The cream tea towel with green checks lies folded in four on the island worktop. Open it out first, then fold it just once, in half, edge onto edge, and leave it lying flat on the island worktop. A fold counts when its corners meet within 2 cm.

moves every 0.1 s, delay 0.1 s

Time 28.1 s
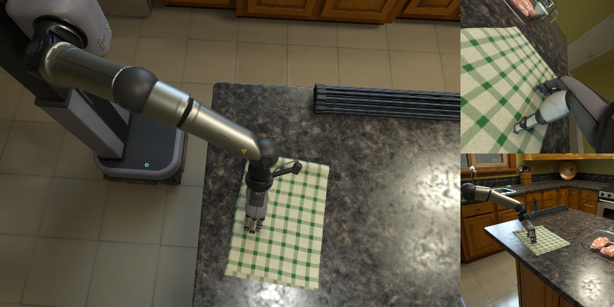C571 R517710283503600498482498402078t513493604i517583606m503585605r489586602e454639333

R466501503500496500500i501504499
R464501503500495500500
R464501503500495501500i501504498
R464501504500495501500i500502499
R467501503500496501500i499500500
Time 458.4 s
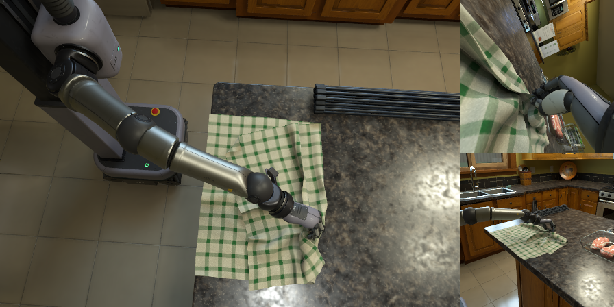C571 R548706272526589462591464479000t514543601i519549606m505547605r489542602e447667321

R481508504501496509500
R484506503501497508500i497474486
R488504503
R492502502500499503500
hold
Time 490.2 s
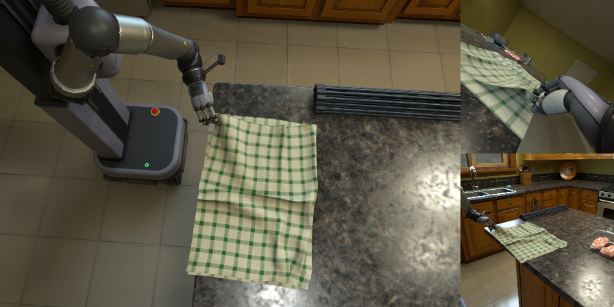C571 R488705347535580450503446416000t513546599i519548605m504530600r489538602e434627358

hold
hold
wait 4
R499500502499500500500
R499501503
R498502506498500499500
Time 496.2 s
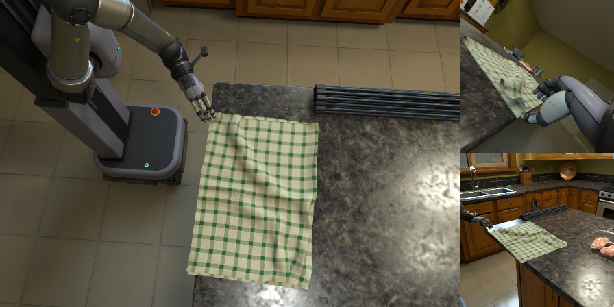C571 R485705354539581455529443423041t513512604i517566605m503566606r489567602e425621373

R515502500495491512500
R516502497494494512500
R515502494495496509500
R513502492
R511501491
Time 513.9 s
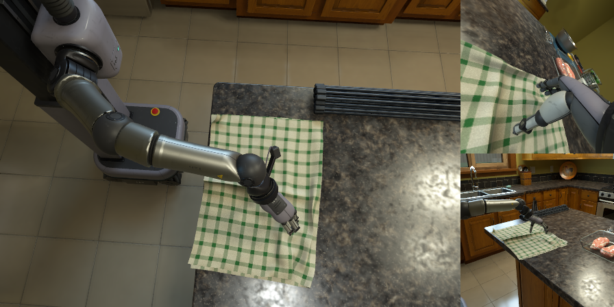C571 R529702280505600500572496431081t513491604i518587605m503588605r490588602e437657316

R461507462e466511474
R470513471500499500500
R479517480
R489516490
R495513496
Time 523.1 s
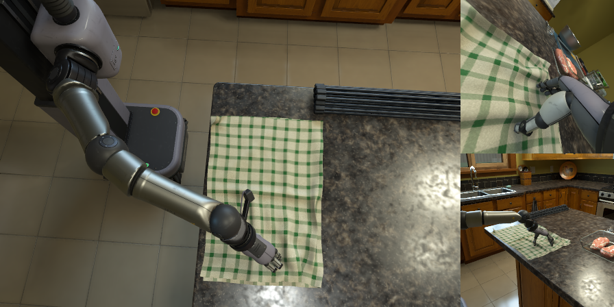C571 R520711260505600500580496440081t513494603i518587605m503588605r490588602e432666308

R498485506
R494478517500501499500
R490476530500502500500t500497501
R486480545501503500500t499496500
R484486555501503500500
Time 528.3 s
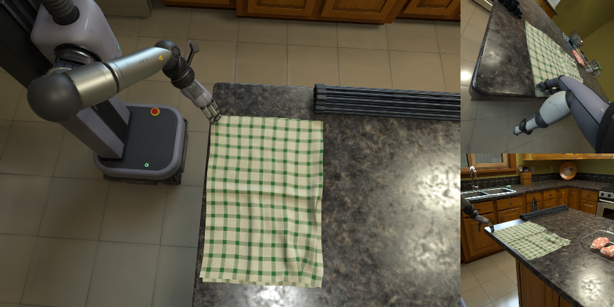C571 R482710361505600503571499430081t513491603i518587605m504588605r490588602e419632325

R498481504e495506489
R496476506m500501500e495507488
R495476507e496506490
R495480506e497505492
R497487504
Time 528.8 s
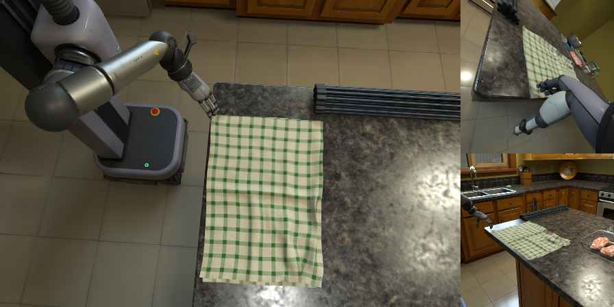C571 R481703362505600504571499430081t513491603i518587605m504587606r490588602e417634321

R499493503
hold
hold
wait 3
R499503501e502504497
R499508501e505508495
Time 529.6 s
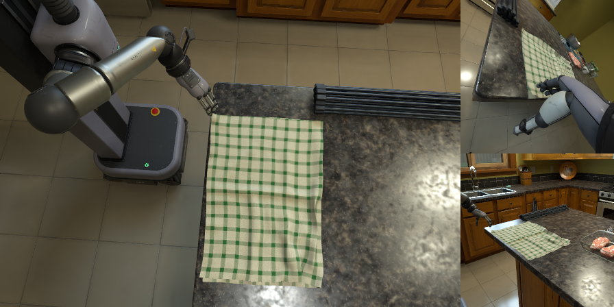C571 R480700363504600504571499430081t513491603i518587605m504587606r490588602e417635320

R499515500500500501500e509512492
R499519500e511512494
R499519500e509508496
R499515500
R499509501
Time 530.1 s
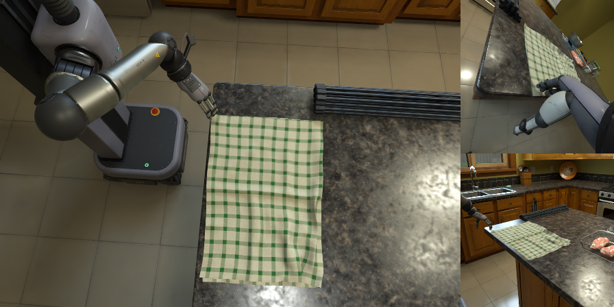C571 R480706362504600504572500430081t513491603i518587605m504587606r490588602e420638318

hold
R500501501
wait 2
R500500501
R500501501
R500503501
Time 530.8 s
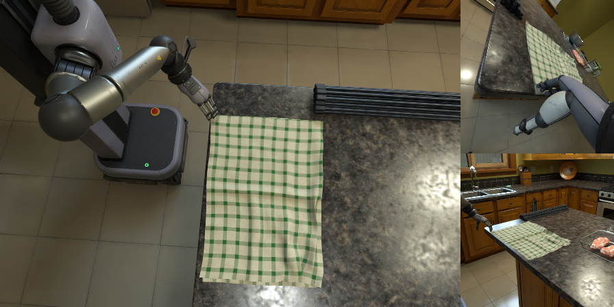C571 R480708362504600504572500430081t513491603i518587605m504587606r490588602e421639318

R500504501
R500505501
R500505501500499500500
R500505501
R500505501
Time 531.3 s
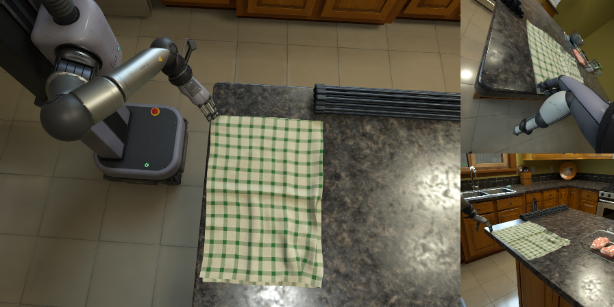C571 R480710362503600504572500430081t513491603i518587605m504587606r490588602e422639318

R500499501
R500499501
hold
hold
Rm500500499
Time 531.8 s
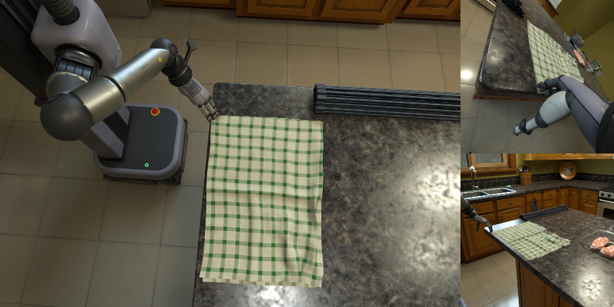C571 R480710362504600504572500431081t513491603i518587605m503588606r490588602e421639318

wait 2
R500500500
R501500499
R503500498m500500501
R504501497
R505501496
R505501495
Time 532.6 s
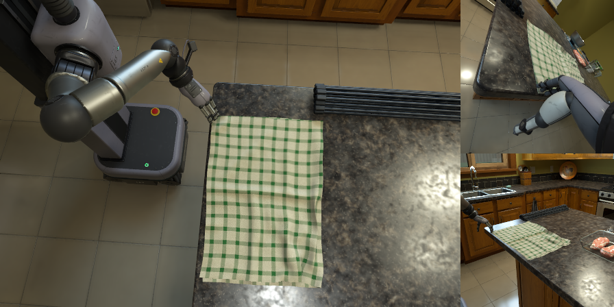C571 R481711361504600504572500431081t513491603i518587605m503588605r490588602e421640318

R504501495
R503501497
R502501498
hold
hold
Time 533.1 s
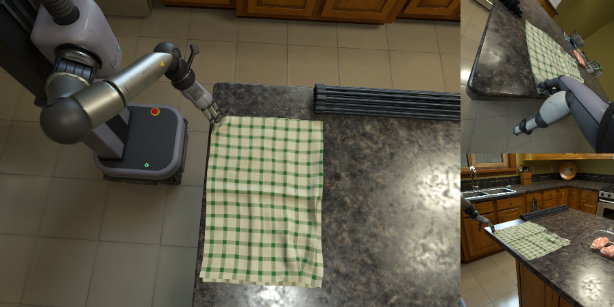C571 R482711359504600503572500431081t513491603i518587605m504587605r490588602e421640317

hold
R500500501
R499500502m499501500
R498501504
R497501505
R496501507
R495500507
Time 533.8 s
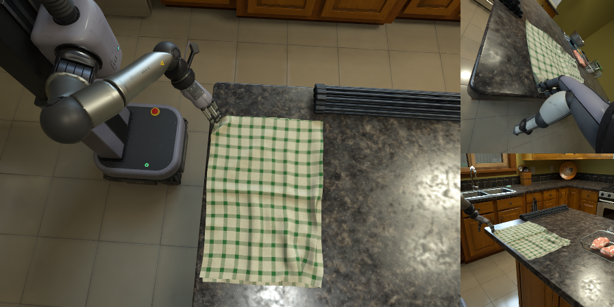C571 R482711360504600503572500431081t513491603i518587605m503590605r490588602e421640317

R495500507
R496500506m500497501
Rm501497501
R499501503
Rm501497501
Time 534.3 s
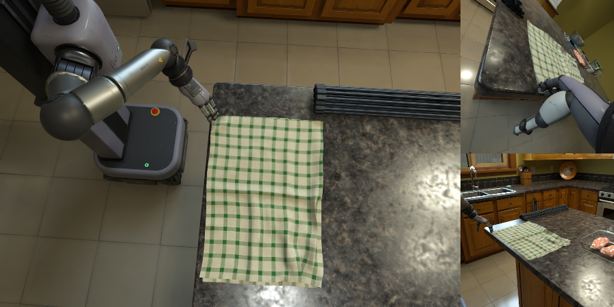C571 R480711362504600503572500431081t512491603i518587605m503589605r490588602e421639319

Rm500497501
Rm500496501
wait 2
R500498501m501495500
R500496501
R500492501
R499488502m500499500
R498481504m500502500
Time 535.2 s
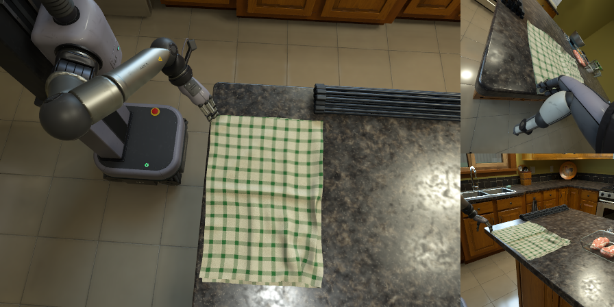C571 R480710362504600504572500431081t512491603i518587605m504585605r490588602e421639319

R498476506m499503500
R498476507e494497500
R498480506e497500498
R499487504m500501500e499502498
hold
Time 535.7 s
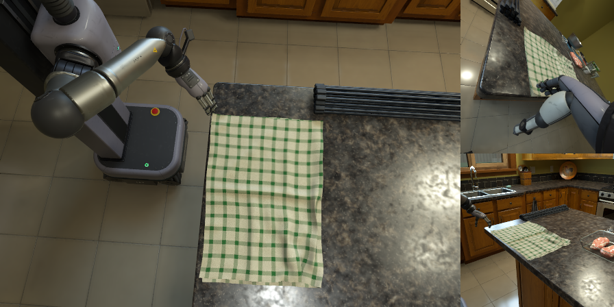C571 R479701364504600504572500431081t512491603i518587605m503587605r490588602e418637319

hold
hold
hold
R499497500500503500500
R499494499499506500500e504501500
R498489497498511500500e506501502
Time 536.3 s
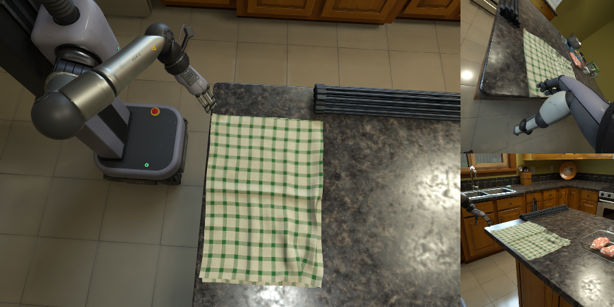C571 R479700364503600504572500430081t512491603i518587605m503588605r490588602e418637319

R497485495497516500500e506497506
R497482494497520500500e504492511
R496480493496522500500
R496479492496523500500
R496479492496523500500
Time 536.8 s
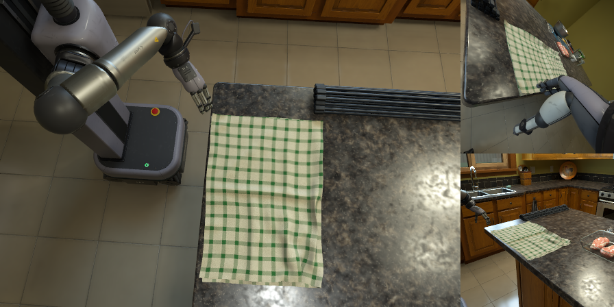C571 R478694362504600500554498416081t512491603i518587605m503588605r490588602e420636322

R497479492496523500500
R497479492496523500500
R497480493496523500500
R497481493496521500500
R497484495497517500500
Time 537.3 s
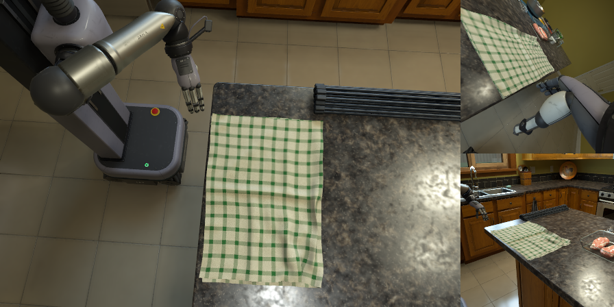C571 R477685357503600493524493403081t512491603i518587605m503588605r490588602e420630328

R498488496497512501500
R498493498498507500500
hold
hold
R500499501
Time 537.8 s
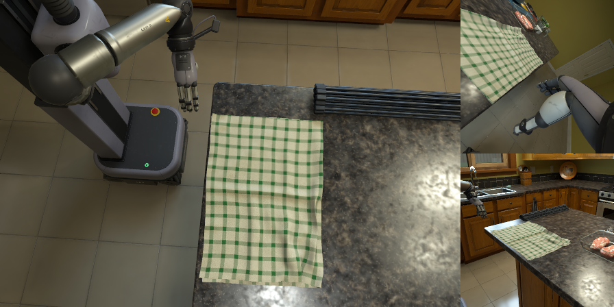C571 R476681355501599490507490401081t512491603i518587605m503588605r490588602e420628332

hold
hold
hold
hold
hold
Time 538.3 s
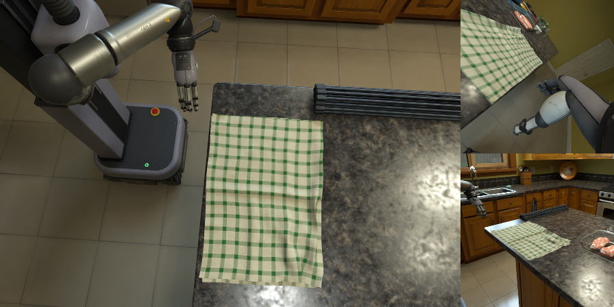C571 R476681355501599489507489401081t512491603i518587605m503588605r490588602e420628332

hold
hold
hold
hold
hold
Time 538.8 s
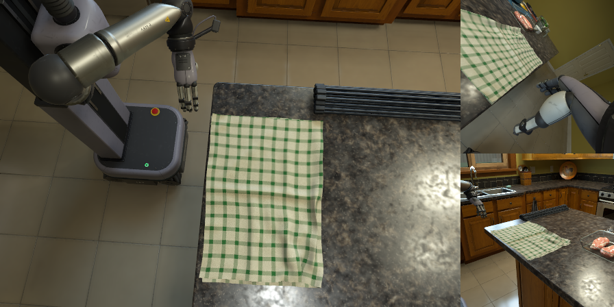C571 R476681355501599489507489401081t512491603i518587605m503588605r490588602e420628332

done
